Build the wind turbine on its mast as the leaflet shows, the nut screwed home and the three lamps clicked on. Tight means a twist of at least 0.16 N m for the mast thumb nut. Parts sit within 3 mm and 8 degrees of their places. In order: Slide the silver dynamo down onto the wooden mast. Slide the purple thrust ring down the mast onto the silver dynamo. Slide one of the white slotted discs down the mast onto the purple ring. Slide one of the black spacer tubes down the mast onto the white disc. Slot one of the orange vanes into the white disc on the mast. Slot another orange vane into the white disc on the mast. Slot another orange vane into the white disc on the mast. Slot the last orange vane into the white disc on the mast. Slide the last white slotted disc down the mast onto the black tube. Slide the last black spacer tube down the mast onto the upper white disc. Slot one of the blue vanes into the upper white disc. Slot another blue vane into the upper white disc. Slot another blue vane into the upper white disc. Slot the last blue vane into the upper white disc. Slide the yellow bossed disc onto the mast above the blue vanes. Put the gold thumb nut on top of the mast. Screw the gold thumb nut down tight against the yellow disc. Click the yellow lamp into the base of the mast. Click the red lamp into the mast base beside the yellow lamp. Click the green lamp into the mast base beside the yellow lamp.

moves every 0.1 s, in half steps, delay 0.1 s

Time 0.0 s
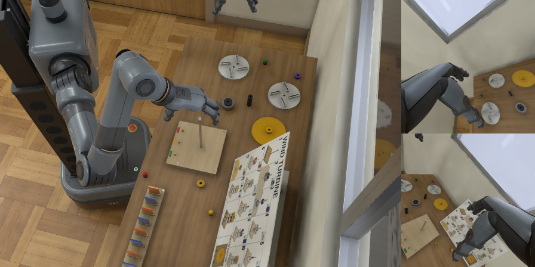C560 R493730395499600501599501512096t517487622i529606624m506607625r482607621e427758370 L525734496499600500401499488096t517513622i529394623m506393625r482393621e452715560

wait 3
Re500502500 Le501494504
Re498502500 Le503490506
Re498502500 Le503490507
R500502500e498502500 Le502488508
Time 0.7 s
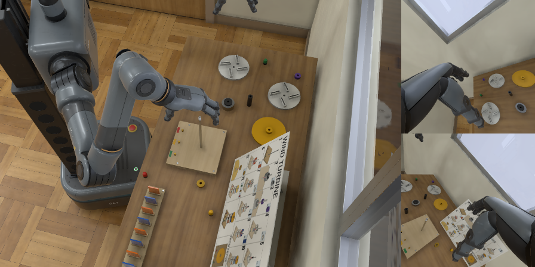C560 R493730395499600501599501512096t517487622i529606624m506607625r482607621e427758371 L525734496499600500401499488096t517513622i529394623m506393625r482393621e452714561

Re496500501 L500502500e502486510
Re496498503 Le504484511
Re494498503 Le504480511
Re493498503 Le504478511
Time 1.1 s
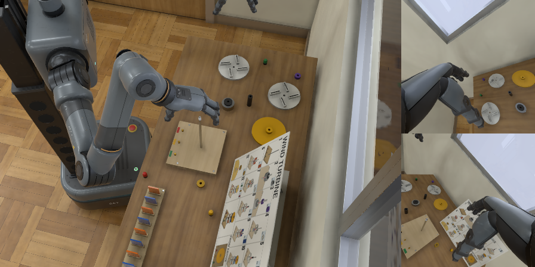C560 R493730395499600501599501512096t517487622i529606624m506607625r482607621e426758371 L525734496499600500401499488096t517513622i529394623m506393625r482393621e453710563

Re493498503 Le504478511
Re491496504 Le504476511
Re489494504 Le504476511
Re487494505 Le504474511
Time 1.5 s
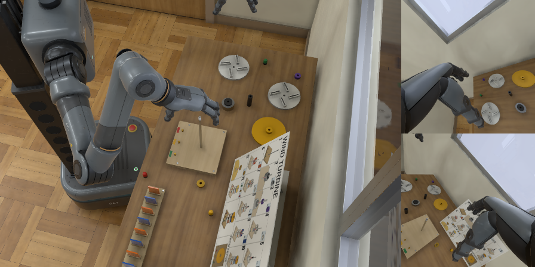C560 R493730395499600501599501512096t517487622i529606624m506607625r482607621e424757372 L525734496499600500401499488096t517513622i529394623m506393625r482393621e454705565

Re485494507 Le504474509
Re483492507 Le504474509
Re481490508 Le504472509
Re479490508 Le503472507
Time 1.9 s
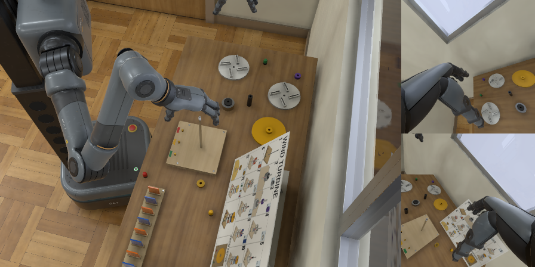C560 R493730395499600501599501512096t517487622i529606624m506607625r482607621e421755374 L525734496499600500401499488096t517513622i529394623m506393625r482393621e455699567

Re479488508 Le503474507
Re479488508 Le503474507
Re479486508 Le503474506
Re479486508 Le503474506
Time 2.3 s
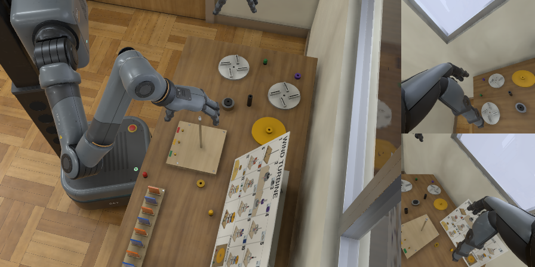C560 R493730395499600501599501512096t517487622i529606623m506607625r482607621e416752375 L525734496499600500401499488096t517513622i529394623m506393625r482393621e456693568

Re479486508 Le503476506
Re479486508 Le503478504
Re481486508 Le503480504
Re483488507 Le503484504
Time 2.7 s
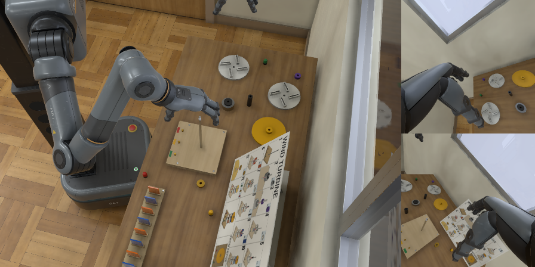C560 R493730395499600501599501512096t517487622i529606623m506607625r482607621e412749377 L525734496499600500401499488096t517513622i529394623m506393625r482393621e456688569

R498498500e487488507 L500498502e503486504
Re489490506 Le500486502
Re491490504 Le500488502
L498498500
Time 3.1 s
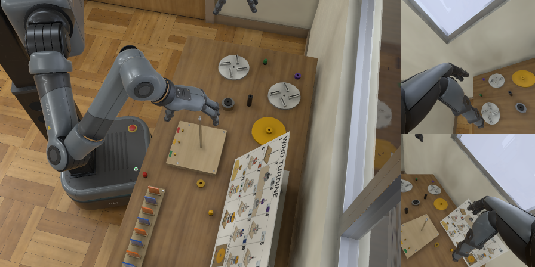C560 R493730395499600501599501512096t517487622i529606623m506607625r482607621e409747379 L525734497499600500401499488096t517513622i529394623m506393625r482393621e457686569

R500498500e496494501 Le500494500
hold
hold
L500500500
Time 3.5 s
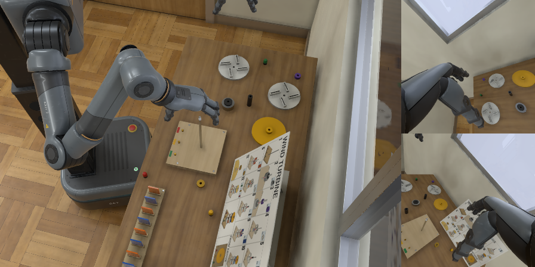C560 R493730395499600501599501512096t517487622i529606623m506607625r482607621e409747379 L525734497499600500401499488096t517513622i529394623m506393625r482393621e457685569

hold
hold
hold
B506500500
B519500500
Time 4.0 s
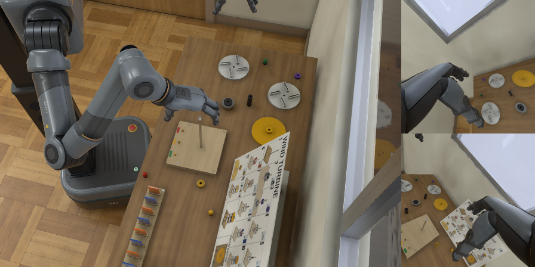C560 R493730395499600501599501512096t517487622i529606623m506607625r482607621e410747379 L525733496499600500401499488096t517513622i529394623m506393625r482393621e457685569

B534500500
B541500500
B538500500
B527500500
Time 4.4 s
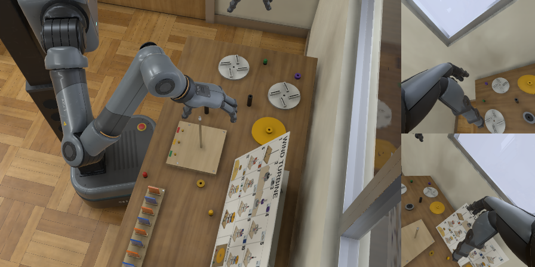C560 R510730398499600501599501512096t517487622i529606623m506607625r482607621e425747381 L542734499498600500401498488096t517513622i529394623m506393625r482393621e473685571

B511500499
B501500492
B498500480
R479494496 L481490496 B499500466
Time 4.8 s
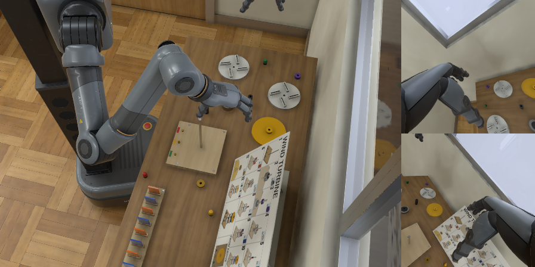C560 R509730396499600501599501510096t517487622i529606623m506607625r482607621e424747381 L543734496499600500400499490096t517513622i529394623m506393625r482393621e477684570

B499500455
L518512497 B500500446
R516508499 B501500438
B501500431
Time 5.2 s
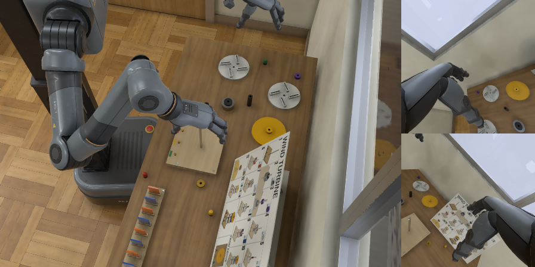C560 R494730378499600501600501495096t517487622i529606623m506607625r482607621e407747377 L543734472498600500400498506096t517513622i529394623m506393625r482393621e488685556

R487496498 B500500426
L487492496 B499500422
R494498499 B500500420
B500500421
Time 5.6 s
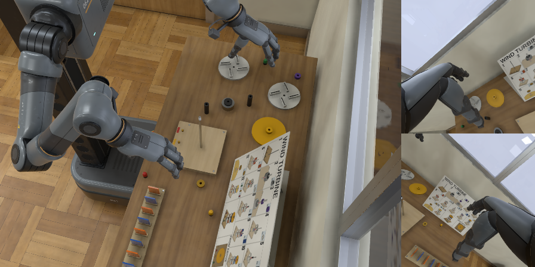C560 R463730359500600501596500472096t517487622i529606623m506607625r482607621e380747377 L532733439499600501404499528096t517513622i529394623m506393625r482393621e500685532

B500500425
B500500430
B500500436
R498498502 L496498503 B500500444
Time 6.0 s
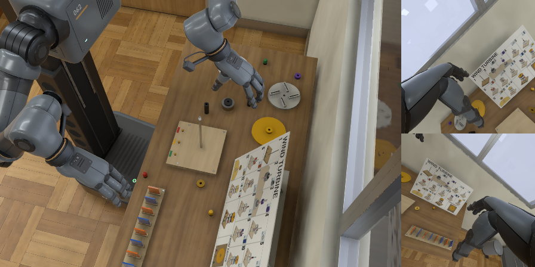C560 R433730347500600501588501452096t517487622i529606623m506607625r482607621e356747383 L519734410499600501412499548096t517513622i529394623m506393625r482393621e505685509

B500500454
L505500503 B500500466
B500500479
R505498503 L505500505 B500500490
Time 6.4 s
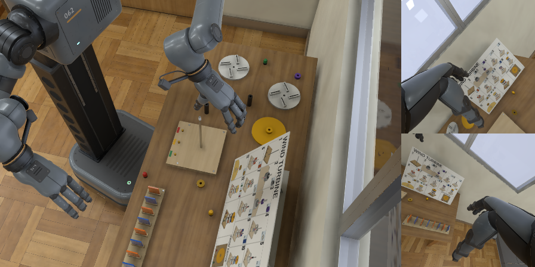C560 R417730343500600501582501443096t517487622i529606623m506607625r482607621e344747387 L509734397499600501418499557096t517513622i529394623m506393625r482393621e506685497

R505498503
hold
hold
hold
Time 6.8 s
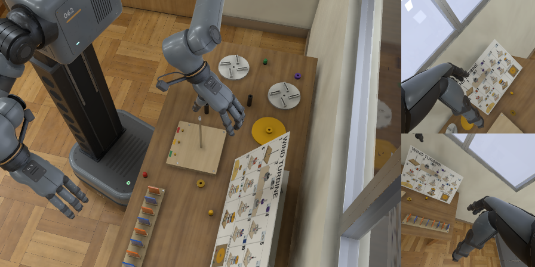C560 R417730343500600501582501443096t517487622i529606623m506607625r482607621e344746387 L509734397499600501418499557096t517513622i529394623m506393625r482393621e507685497

hold
hold
Lr500505501
Lr502527499
Lr505559478
